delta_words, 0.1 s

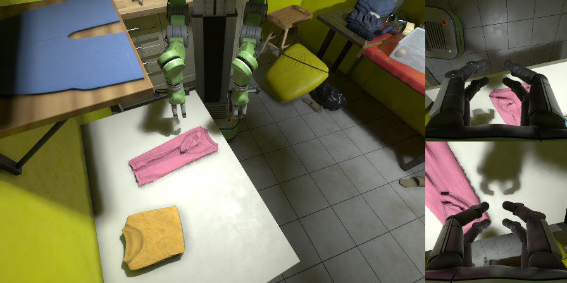R -135 685 605, 0 100 0, -18 0 98, 22, tips 18 -19 146, 18 19 147, -18 19 146, -18 -19 147. L 122 686 607, 0 100 0, 18 0 -98, 27, tips 18 21 147, 18 -22 147, -18 -21 147, -18 21 147. Base. Camera 792, 2 84 55, 100 -2 0

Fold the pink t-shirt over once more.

R right 0 tipaway 0 open 1t500500500i500500500m500500500r500500500 L right 0 tipaway 0 open 1t500500500i500500500m500500500r500501500 B526537455
